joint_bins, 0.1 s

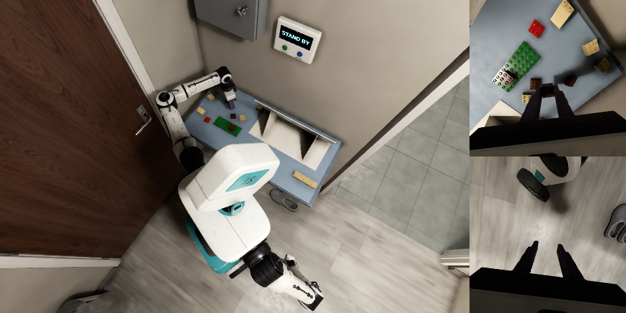R joints 24 42 -107 65 -146 23 -50, 190 -340 440, 0 0 -100, 87 50 0, 50. L joints 86 85 -88 91 90 -83 -9, 426 529 939, 10 -2 -99, 26 97 0, 31. Torso joints 381. Base. Camera -14 -182 2128, 21 34 -92, 82 -57 -2

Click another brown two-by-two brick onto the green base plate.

128 128 128 128 128 128 128 100 127 131 129 130 130 127 114 41 128 128 128 128
